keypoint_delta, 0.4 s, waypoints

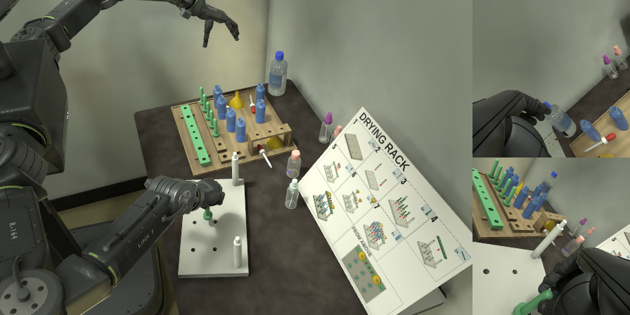R -80 754 522, 0 100 9, 65 -7 75, 3, tips 12 32 104, 21 49 106, 5 46 105, -8 36 47, -19 35 43. L -54 610 1023, 12 99 -6, -97 10 -23, 81, tips 13 10 103, 18 -89 104, 3 -90 105, -11 -90 102, -24 -88 86. Base. Camera 875, -1 75 67, 100 1 0

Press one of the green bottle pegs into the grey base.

R515507432504499502498500495t503509497i497489496m500498500r500500500l500500500 L500500500 B500500500
